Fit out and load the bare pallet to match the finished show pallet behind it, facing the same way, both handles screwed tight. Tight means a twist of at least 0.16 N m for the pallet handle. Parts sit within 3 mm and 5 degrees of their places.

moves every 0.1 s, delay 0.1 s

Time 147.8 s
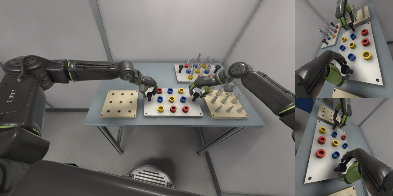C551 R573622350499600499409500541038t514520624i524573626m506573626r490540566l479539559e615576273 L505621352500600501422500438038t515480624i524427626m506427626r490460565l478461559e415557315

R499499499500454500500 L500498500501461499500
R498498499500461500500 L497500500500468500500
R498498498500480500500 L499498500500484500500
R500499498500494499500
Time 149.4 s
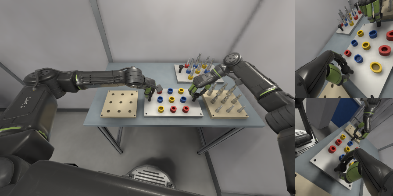C551 R573622350499600499400499503027t514526624i524568625m506566624r490540563l479539556e609575280 L505621352500600501443501418027t515475624i524433625m506434625r490460563l479461557e416567315

R500498498500540500500m500492498l501501498 L499499499500541500500
R500498498500540500500r500500497l500500498 L500499499500540500500i499510498r500500497
R500499499501538500500r500500497l500500498e519497478 L500499500500537500500t501483496r500500497l500500498
R500499499501537500500 L500499500500537500500
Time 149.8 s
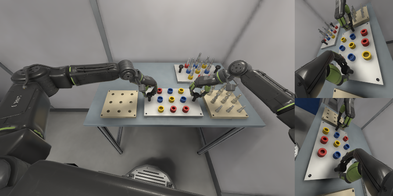C551 R573622350499600499418500558027t514525624i524567625m506566625r490540560l479540554e619576268 L505621352499600500407499462027t515475624i524433625m505434625r491460559l479461554e414565314

R500499498500538500500t504518495r500501497l500501498 L500499499500539500500e514504506
R500499499500540500500e507501489 L500499499500540499500r499499498l500499498
R500499498500541500500 L500499499500541499500
R500499498500542500500 L500499499500542500500
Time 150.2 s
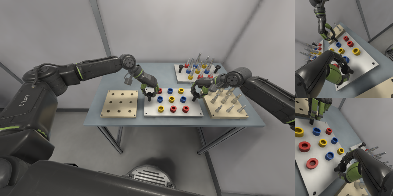C551 R573622350499600500464500593027t515526624i524568626m506566625r490541557l479541552e623575263 L505621352500600500402500520027t516475624i524433626m505434625r490459557l479460552e421567317

R499499499500543500500r499501499l500501499 L500499499500544500500e543503513
R499499499500548500500 L500499498500548500500t500483495i498510497m501507498r500498499l500499499
R499499499500553499500 L500499498500551500500
R499499499500552499500r500501499 L500499498500547501500
